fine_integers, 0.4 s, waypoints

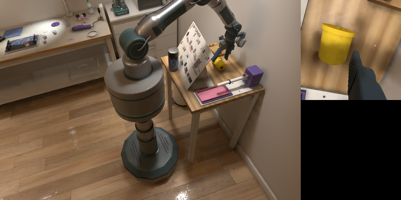R 682 61 926, 4 6 -100, 100 -7 3, 90. Base. Camera -131 -871 1843, 15 64 -75, 94 -34 -10
68171,6056,92620,-22894,-21264,-1054,8982,0,0,0

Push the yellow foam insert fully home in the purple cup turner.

68062,6493,86500,-22906,-21271,-1082,8983,-1,17,1
